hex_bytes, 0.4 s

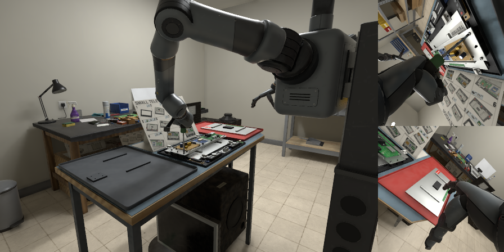R 503 187 1373, 0 100 0, -83 0 55, 96, tips 17 -26 116, 31 121 114, 6 122 115, -20 122 111. L -56 204 975, -45 27 85, -86 -39 -33, 0, tips 23 -36 94, 25 -43 68, 6 -37 65, -13 -35 59. Base. Camera 370, 0 22 98, 100 1 0

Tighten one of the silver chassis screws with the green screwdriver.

8008008008008008000008008008008008008008008008008008008007FB82B7F379982A7F0FFF800800800800800800800800800800800800800800800
